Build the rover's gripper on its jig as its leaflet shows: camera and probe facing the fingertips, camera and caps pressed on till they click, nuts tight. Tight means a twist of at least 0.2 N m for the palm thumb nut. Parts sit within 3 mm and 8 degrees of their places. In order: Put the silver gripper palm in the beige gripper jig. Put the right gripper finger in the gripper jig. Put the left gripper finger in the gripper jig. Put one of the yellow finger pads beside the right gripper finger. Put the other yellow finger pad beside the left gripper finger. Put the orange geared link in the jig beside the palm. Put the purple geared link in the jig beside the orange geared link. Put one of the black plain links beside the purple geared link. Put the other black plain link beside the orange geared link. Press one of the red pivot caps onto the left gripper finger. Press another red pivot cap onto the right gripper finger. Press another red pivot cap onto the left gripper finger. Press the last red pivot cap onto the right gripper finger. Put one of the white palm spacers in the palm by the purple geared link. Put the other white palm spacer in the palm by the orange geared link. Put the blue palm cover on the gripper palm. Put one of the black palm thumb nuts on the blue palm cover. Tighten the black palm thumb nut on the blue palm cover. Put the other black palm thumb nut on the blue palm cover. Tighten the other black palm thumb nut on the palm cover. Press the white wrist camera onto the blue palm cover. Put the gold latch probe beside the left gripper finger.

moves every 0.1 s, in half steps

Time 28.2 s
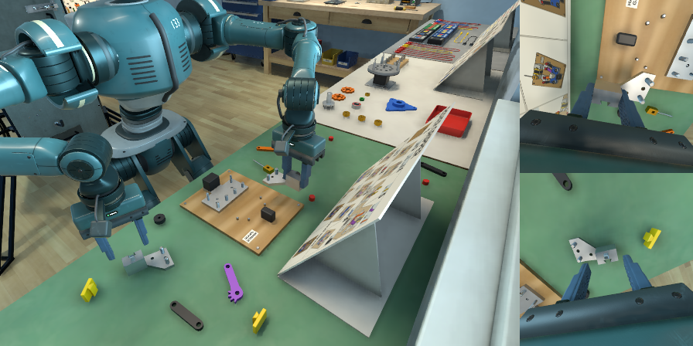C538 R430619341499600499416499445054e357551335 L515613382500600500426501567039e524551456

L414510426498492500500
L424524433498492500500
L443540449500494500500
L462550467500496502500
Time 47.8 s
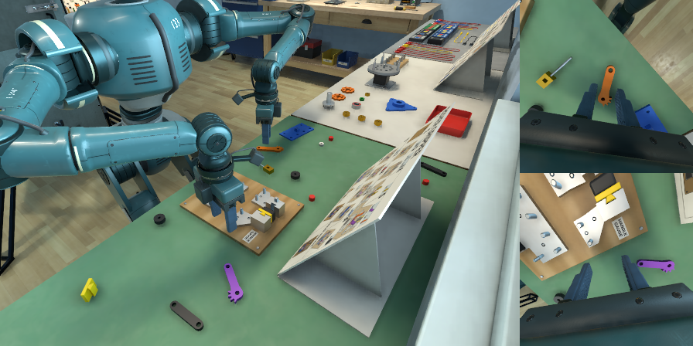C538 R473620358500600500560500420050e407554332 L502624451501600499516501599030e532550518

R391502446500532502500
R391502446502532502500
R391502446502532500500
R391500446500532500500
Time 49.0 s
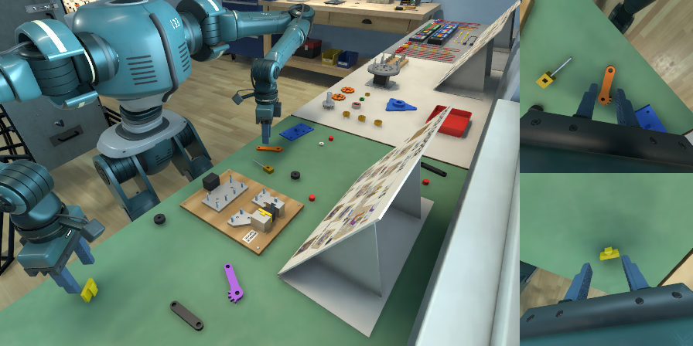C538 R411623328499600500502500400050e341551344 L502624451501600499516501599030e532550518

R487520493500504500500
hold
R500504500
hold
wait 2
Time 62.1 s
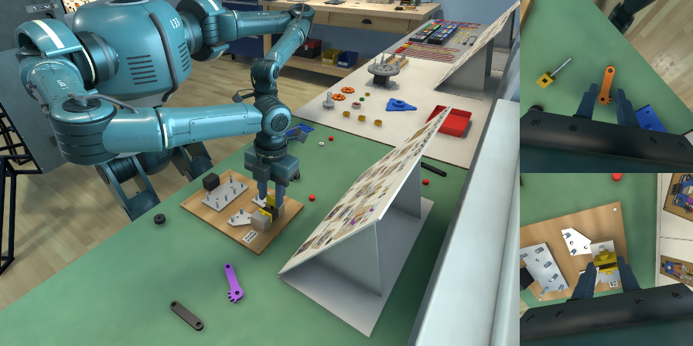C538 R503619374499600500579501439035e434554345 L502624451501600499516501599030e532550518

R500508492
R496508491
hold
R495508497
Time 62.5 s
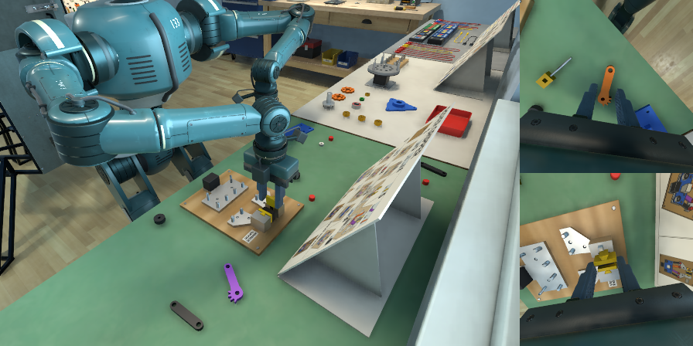C538 R502619373500600500579500439035e433554345 L502624451501600499516501599030e532550518

R493508496
R492510498
R492510500
R493508503
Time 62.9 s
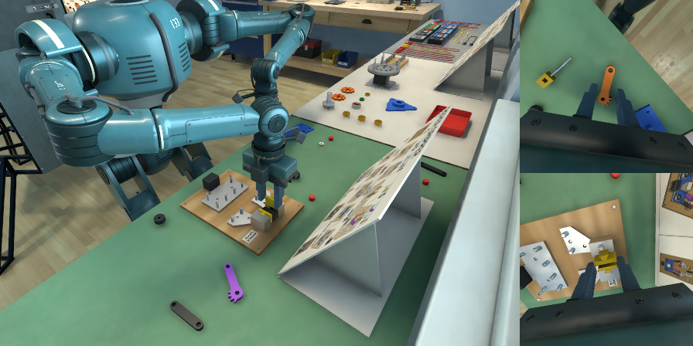C538 R502619373501600500579500439035e433554344 L502624451501600499516501599030e532550518

R493510503499502504500
hold
R495508503500500502500
R497510503500494502500
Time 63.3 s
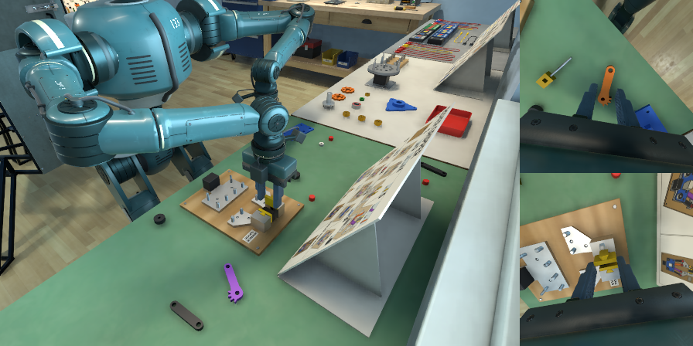C538 R502620373500600500579500438035e433554345 L502624451501600499516501599030e532550518

R498510502500492502500
R498508500500498502500
R498508500500504502500
R498508500500506502500
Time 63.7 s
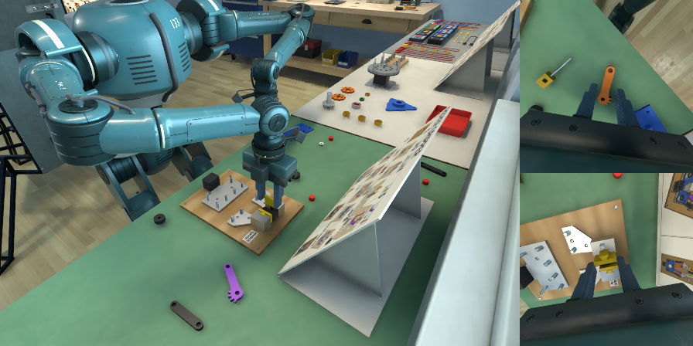C538 R502620373500600500579500439035e433554345 L502624451501600499516501599030e532550518

R498510498
R500508498500496500500
R500508498500492500500
R501508496500496500500
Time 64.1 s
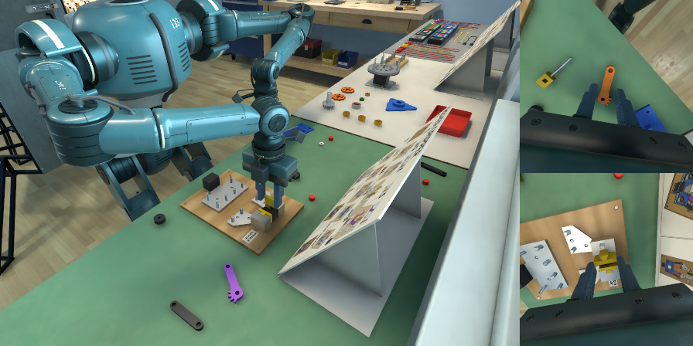C538 R502620373500600500581500441035e433554345 L502624451501600499516501599030e532550518

R501508496500504502500
R500510498500508502500
R498508498
R498508498498498500500
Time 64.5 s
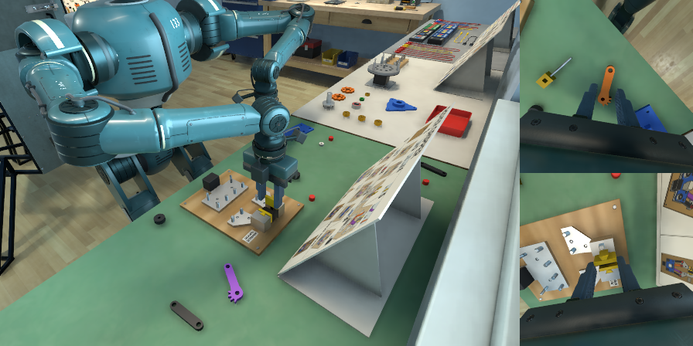C538 R502620373500600500579500438035e433554345 L502624451501600499516501599030e532550518

R497508497498494500500
hold
R498510500500502502500
R498508502500506502500
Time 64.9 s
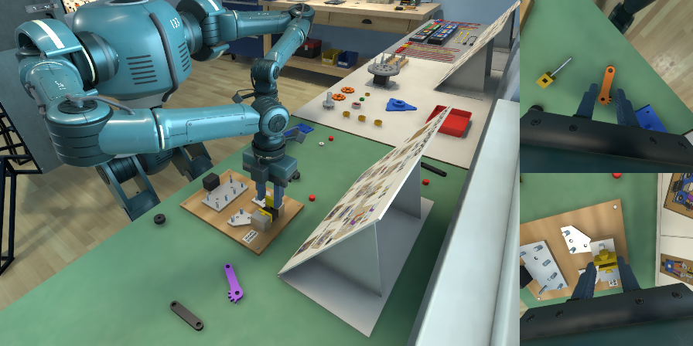C538 R502620373500600500579500439035e433554345 L502624451501600499516501599030e532550518

R495508503
R496510501500498502500
R498510502500494502500
R500508502500494502500
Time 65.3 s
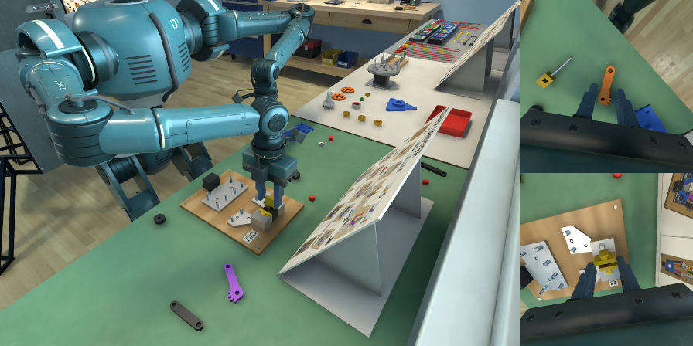C538 R502620373500600500580500440035e433554345 L502624451501600499516501599030e532550518

R499508504500500502500
R500508502500506500500
R500510500
R502508500
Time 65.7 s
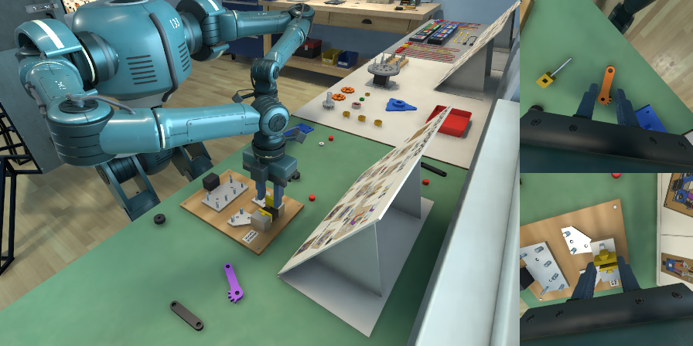C538 R502620373500600500579500438035e433554345 L502624451501600499516501599030e532550518

R502508498500494500500
R503508497500492500500
R503508497500498500500
R499508496500506500500
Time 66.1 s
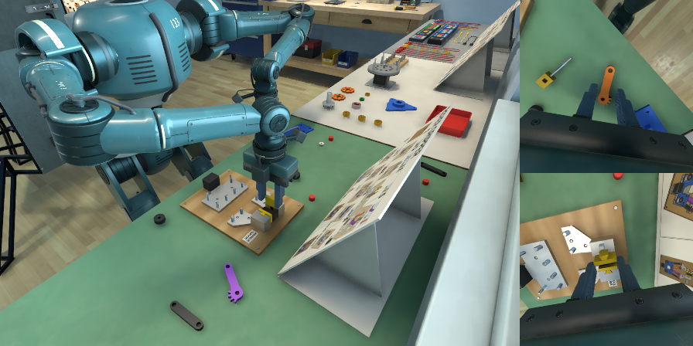C538 R502620373500600500580500440035e433554345 L502624451501600499516501599030e532550518

R497508497500508500500
R497508497
R497508497500496502500
R494510499498492502500
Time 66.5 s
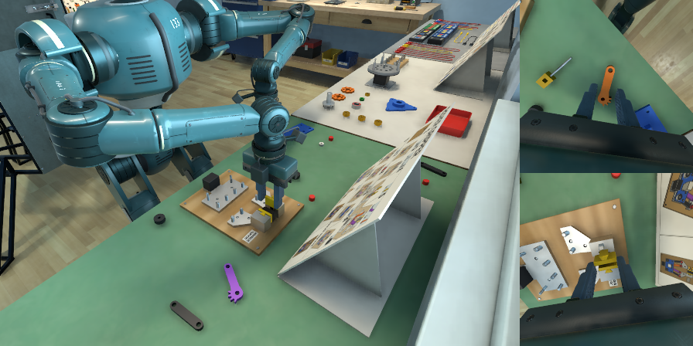C538 R502620373500600500580500440035e433554345 L502624451501600499516501599030e532550518

R494508501498496502500
R495510503500502502500
R495510503500506502500
R495508505
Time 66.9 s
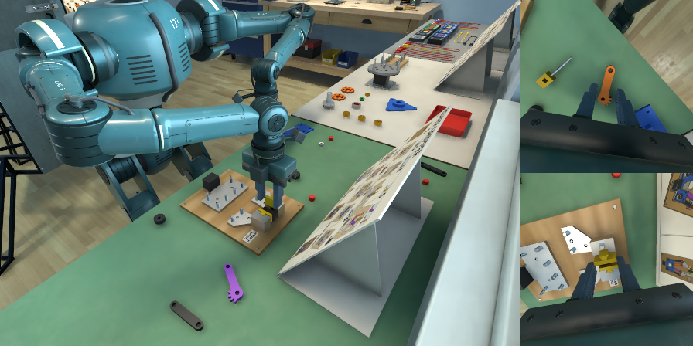C538 R501620373500600500579500438035e433554344 L502624451501600499516501599030e532550518

R497508503500498502500
R499510504500494502500
R500508502500494502500
R502508502500500500500
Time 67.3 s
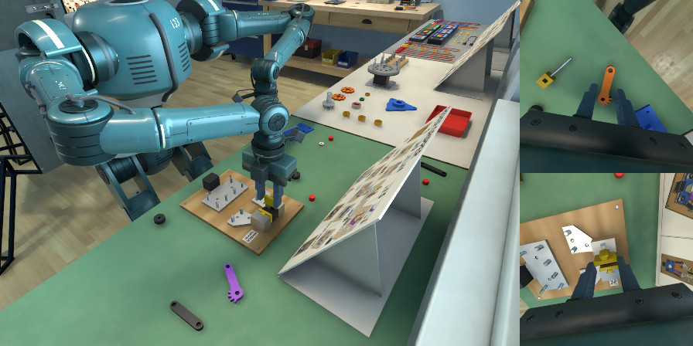C538 R501619373499600499580500440035e433554345 L502624451501600499516501599030e532550518

R503508503502506500500
hold
R504508499500500500500
R504508499500494500500
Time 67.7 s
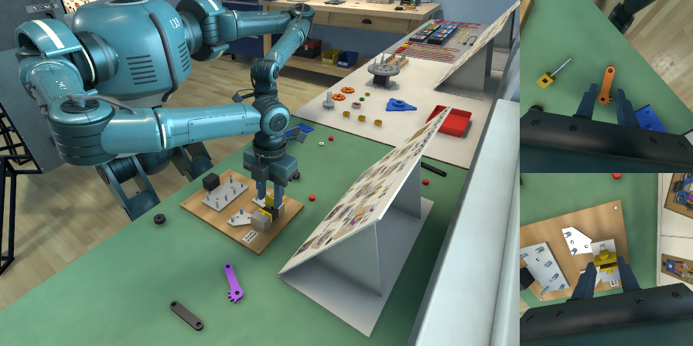C538 R502619374499600500579500439035e433554345 L502624451501600499516501599030e532550518

R504508499500494500500
R503508497500500500500
R501508494500506500500
R499508494500506500500
